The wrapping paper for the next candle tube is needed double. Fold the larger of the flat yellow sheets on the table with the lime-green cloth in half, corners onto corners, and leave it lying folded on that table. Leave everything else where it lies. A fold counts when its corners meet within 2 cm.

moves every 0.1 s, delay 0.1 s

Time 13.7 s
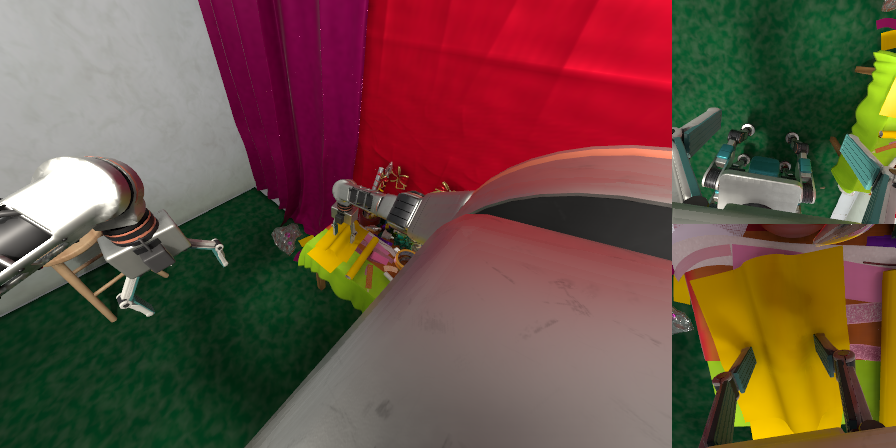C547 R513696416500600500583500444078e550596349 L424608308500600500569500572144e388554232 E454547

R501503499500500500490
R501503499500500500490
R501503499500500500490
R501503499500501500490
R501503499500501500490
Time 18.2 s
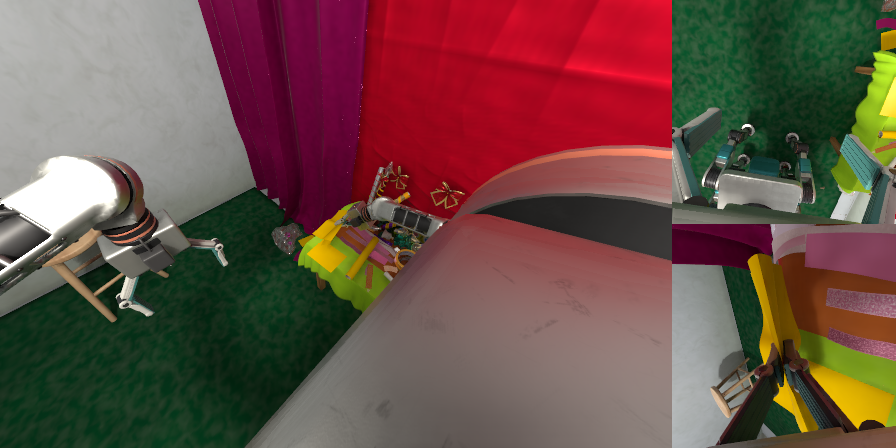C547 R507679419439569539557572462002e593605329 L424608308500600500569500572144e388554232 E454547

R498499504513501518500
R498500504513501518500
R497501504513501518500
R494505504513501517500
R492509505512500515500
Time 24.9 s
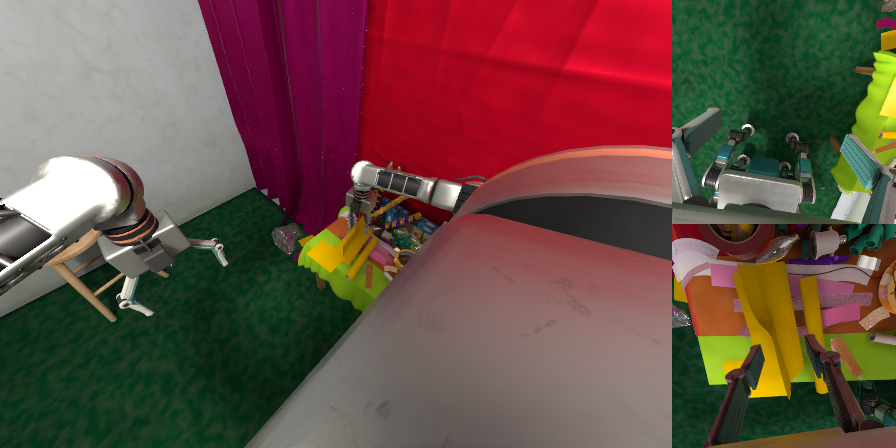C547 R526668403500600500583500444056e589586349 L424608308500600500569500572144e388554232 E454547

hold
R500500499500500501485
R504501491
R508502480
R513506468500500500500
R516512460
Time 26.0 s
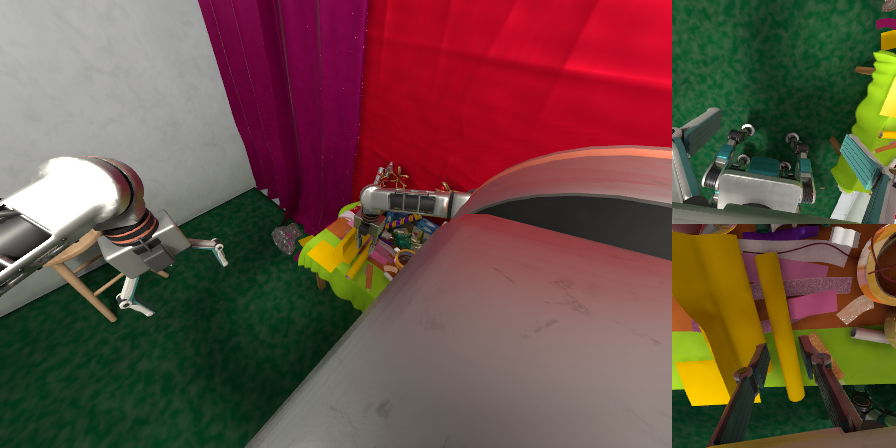C547 R533682387500600500583500444041e599587342 L424608308500600500569500572144e388554232 E454547

R501529499
R501524500
R500520500
R500513500
hold
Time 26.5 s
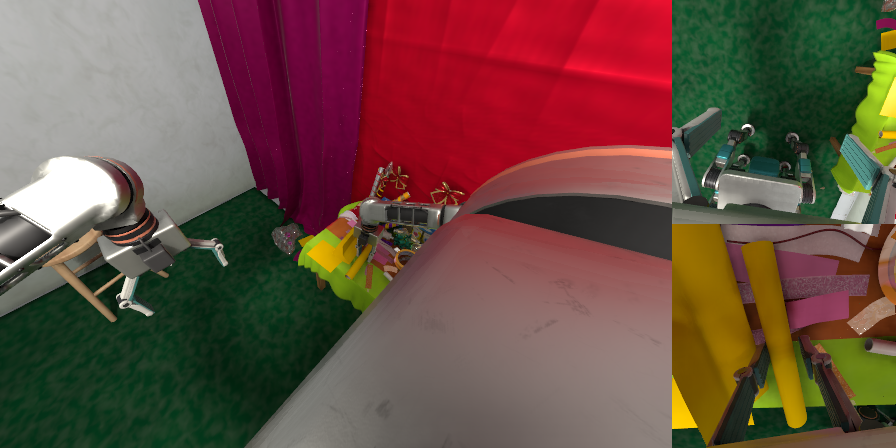C547 R534694386500600500583500444041e595594340 L424608308500600500569500572144e388554232 E454547

hold
hold
hold
hold
R500500500
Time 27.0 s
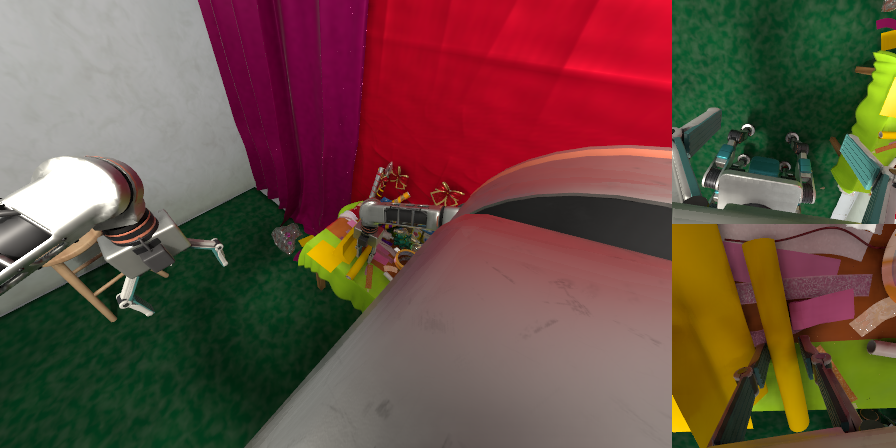C547 R534694386500600500583500444041e595594339 L424608308500600500569500572144e388554232 E454547

hold
R500500500500500500480
hold
hold
hold
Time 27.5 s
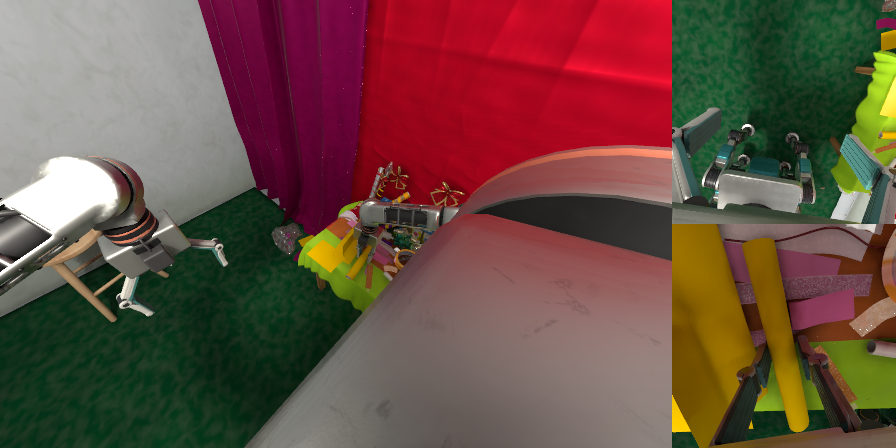C547 R534694386500600500583500444027e595594339 L424608308500600500569500572144e388554232 E454547

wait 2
R500500500500500500493
R500500500500500500504
R500497500
R500487501
R499475504
R496464509
R490460516
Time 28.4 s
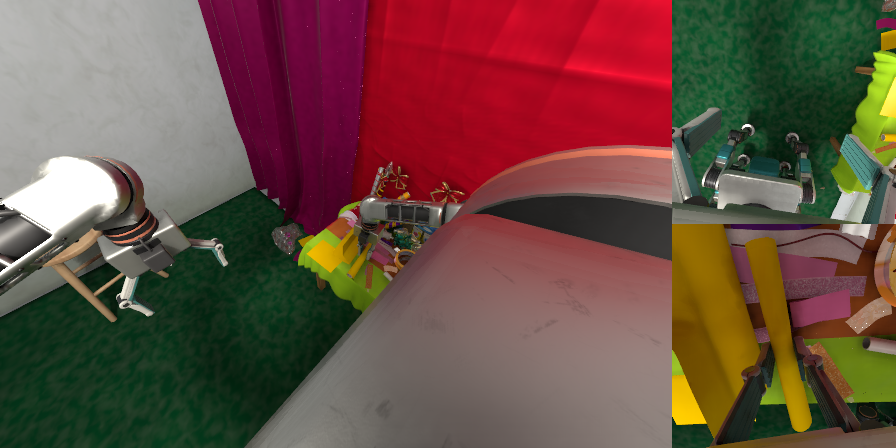C547 R534689387500600500583500444026e596592340 L424608308500600500569500572144e388554232 E454547

R482468525
R477481531
R474496529
R475506525
R478513520
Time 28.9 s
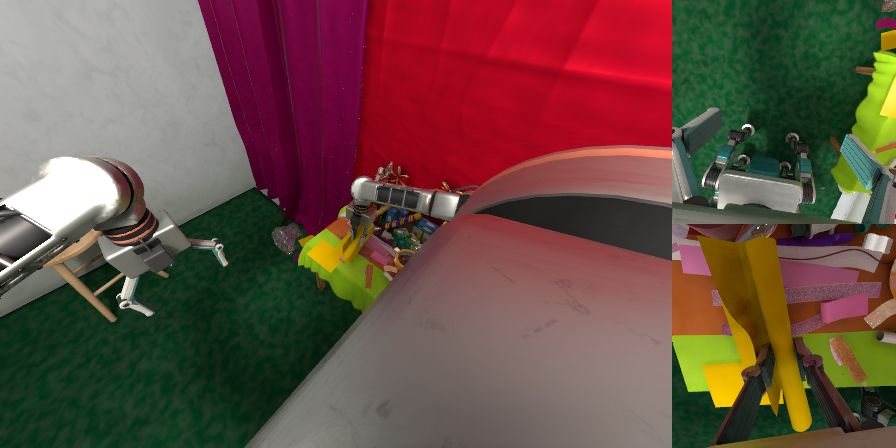C547 R525680398500600499583500444026e589591345 L424608308500600500569500572144e388554232 E454547

R480517516
R482520513
R485521510
R488521508
R491520506
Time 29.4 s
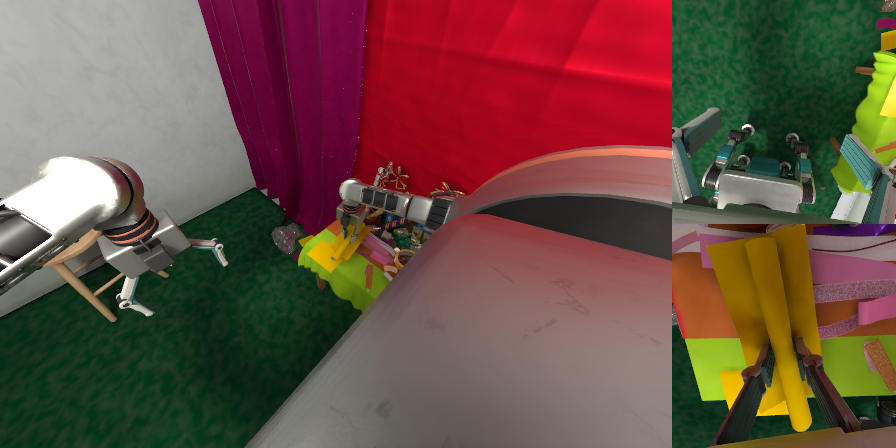C547 R518687404500600499583500444026e574596346 L424608308500600500569500572144e388554232 E454547

R493518505
R496515503
R498509501
R499504500
hold
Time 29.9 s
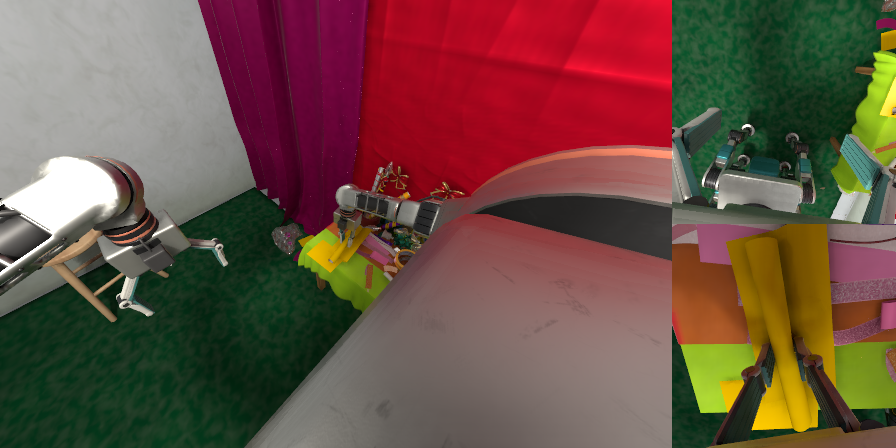C547 R515694406500600500583500444026e566599346 L424608308500600500569500572144e388554232 E454547

hold
R501500500500500500516
hold
hold
R500500500
hold
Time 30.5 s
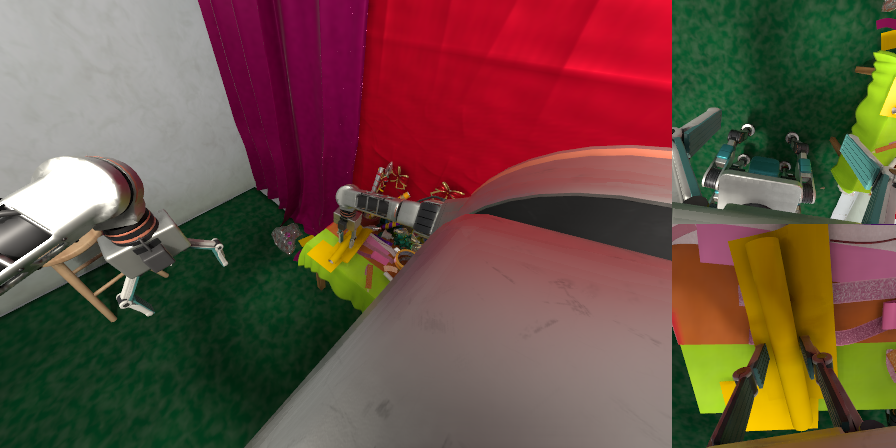C547 R515694406500600500583500444042e566599346 L424608308500600500569500572144e388554232 E454547

hold
hold
R500495500
R500486500
R500477501
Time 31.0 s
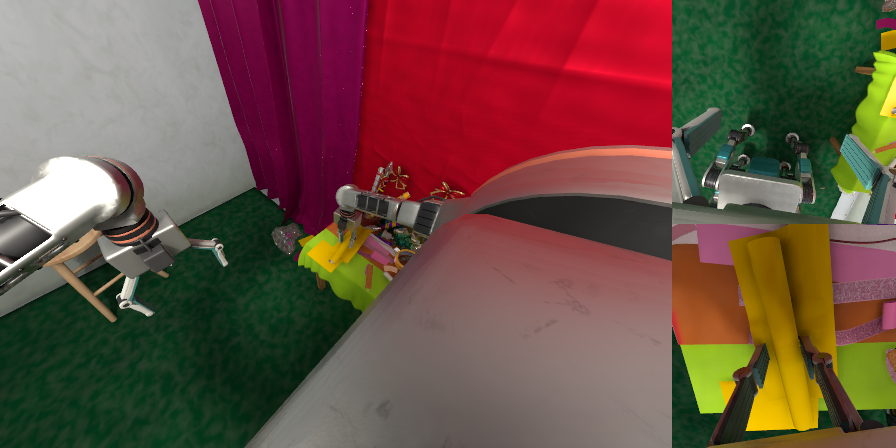C547 R515694406500600500583500444043e567599346 L424608308500600500569500572144e388554232 E454547

R499473500
R496471500
R491469501
R483464503
R476458505
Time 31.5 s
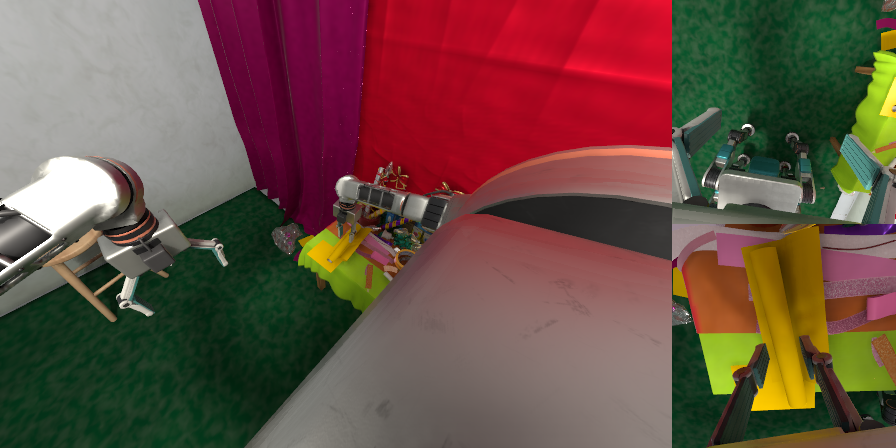C547 R514682406500600500583500444043e571595348 L424608308500600500569500572144e388554232 E454547

R471455505
R470456505
R475463504
R480471503
R488481502
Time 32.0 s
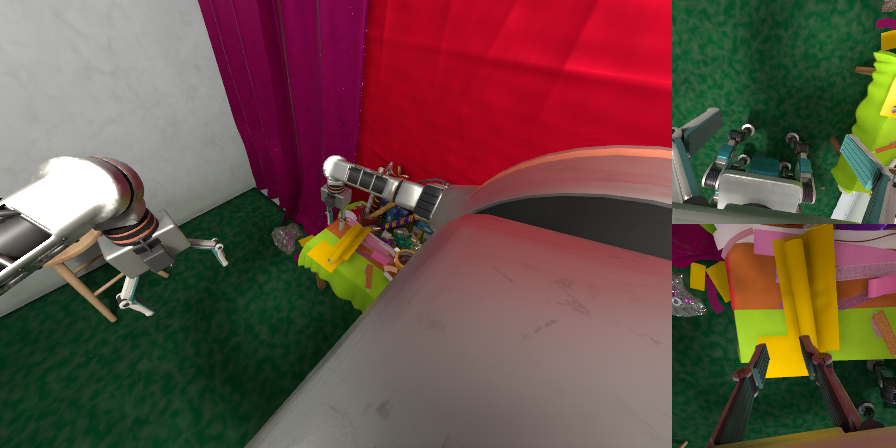C547 R503666408500600500583500444042e566590352 L424608308500600500569500572144e388554232 E454547

hold
hold
R499500500
hold
hold
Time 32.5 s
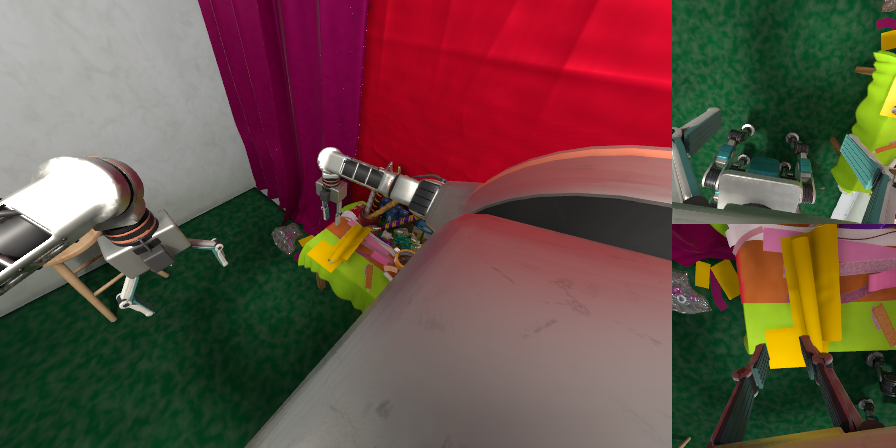C547 R499659408500600500583500444043e563589353 L424608308500600500569500572144e388554232 E454547

hold
hold
hold
hold
hold
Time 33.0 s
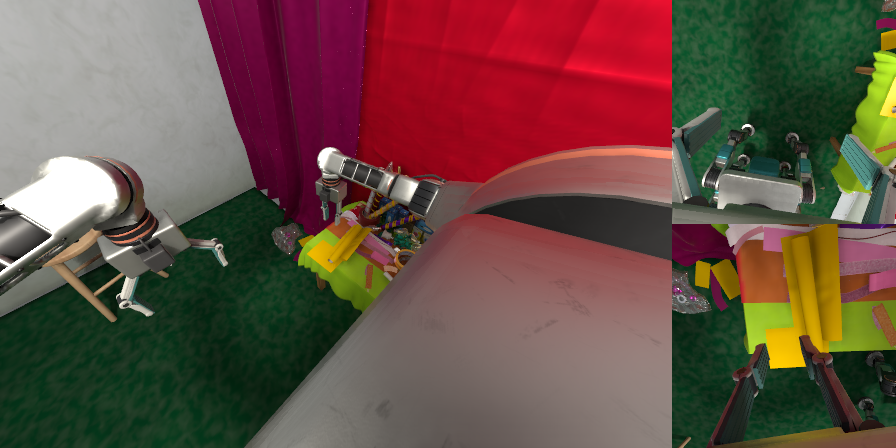C547 R499660408500600500583500444043e563589353 L424608308500600500569500572144e388554232 E454547

hold
hold
hold
hold
hold
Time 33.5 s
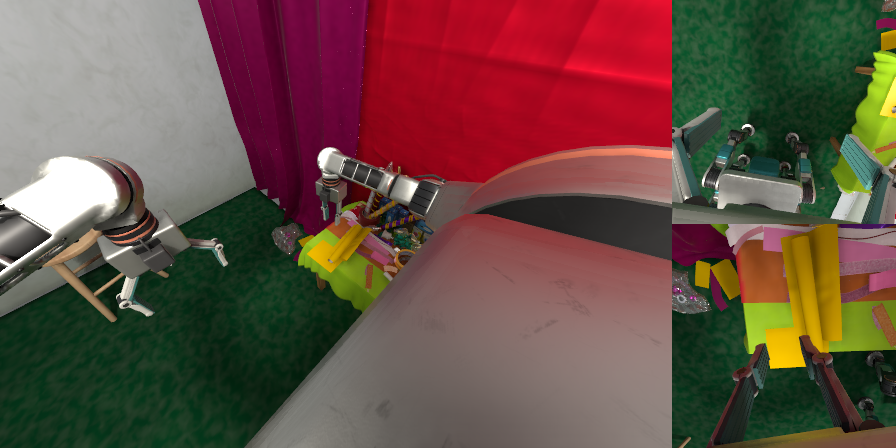C547 R499660408500600500583500444043e563589353 L424608308500600500569500572144e388554232 E454547

hold
hold
hold
hold
hold
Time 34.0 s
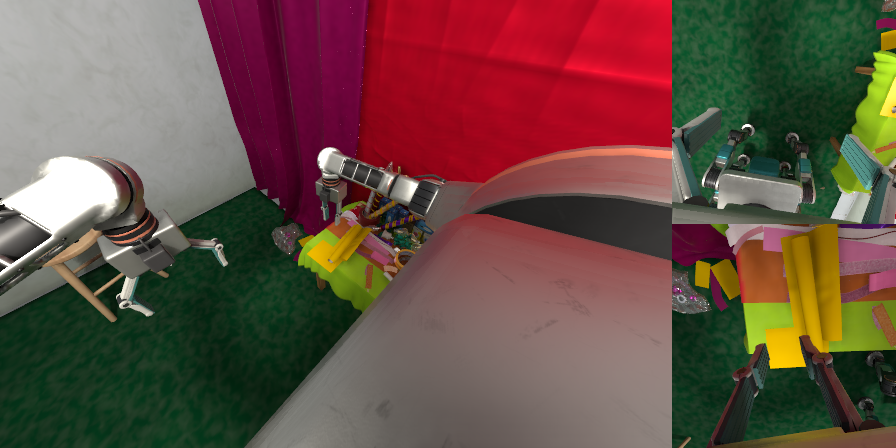C547 R499660408500600500583500444043e563589353 L424608308500600500569500572144e388554232 E454547

done
